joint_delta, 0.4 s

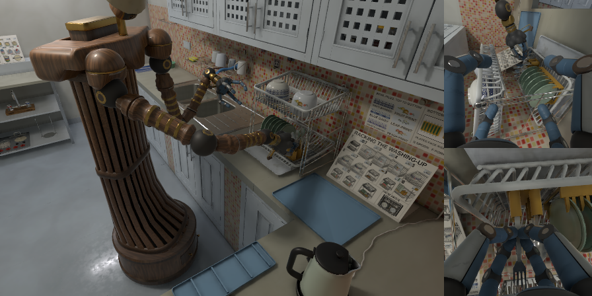R joints 14 72 -102 72 45 -18 -4, 878 209 136, 53 66 -53, -23 71 66, 9, tips 0 -13 177, 11 0 177, 2 16 178, -15 -2 178. L joints 62 5 -3 135 81 -106 10, 498 411 322, 78 -55 -32, -61 -52 -59, 130, tips 0 75 179, 74 0 179, 0 -75 179, -74 0 179. Torso joints 406. Base. Camera 799 -1179 980, -20 82 -54, 97 24 0

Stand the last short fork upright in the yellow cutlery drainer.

R490489496476501515493491t500500499i498500499m498497498r504502498 L500500500500500500500501t500500500i501500500m500500500r499500500 B500500500
